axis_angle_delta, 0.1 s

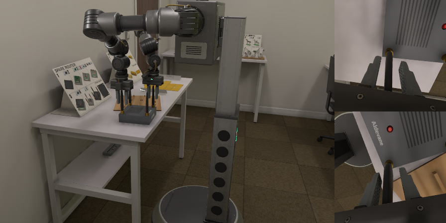R 309 -44 115, 0 0 -100, 100 -2 0, 34. L 428 111 116, 0 0 -100, -100 2 0, 34. Base. Camera -197 1456 596, 25 -91 -34, -96 -28 2

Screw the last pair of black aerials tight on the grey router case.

right position: 0.0 0.0 3.0
left position: 0.0 0.0 2.8
base: 0.0 0.0 0.0
